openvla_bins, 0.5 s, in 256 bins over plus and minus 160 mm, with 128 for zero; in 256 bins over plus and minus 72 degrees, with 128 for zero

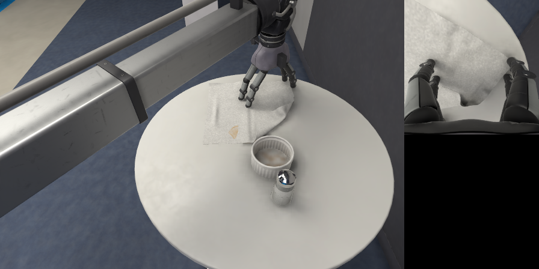R 188 -128 735, 12 65 75, 89 -40 21, 126, tips 19 -75 146, 18 74 147, -18 74 147, -18 -75 146. Camera 492, -10 -67 -74

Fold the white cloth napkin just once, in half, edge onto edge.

134 126 129 128 128 128 255 128 129 128 128 128 128 128 128 128 128 129 128
